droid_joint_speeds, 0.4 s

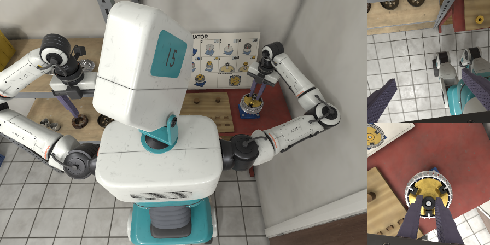R joints 88 72 -77 98 -89 102 -114, 438 -425 134, 1 0 -100, -66 -75 0, 25. L joints 134 60 -77 125 -39 114 -101, 231 240 331, 0 0 -100, 0 -100 0, 128. Torso joints 304. Base. Camera -215 -67 912, 55 0 -83, -4 -100 -2

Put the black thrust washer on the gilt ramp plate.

[-0.05, 0.01, -0.02, 0.02, -0.02, -0.06, 0.00, 1.00, 0.00, 0.00, 0.00, 0.00, 0.00, 0.00, 0.00, 0.00, 0.000, 0.000, 0.000, 0.000]
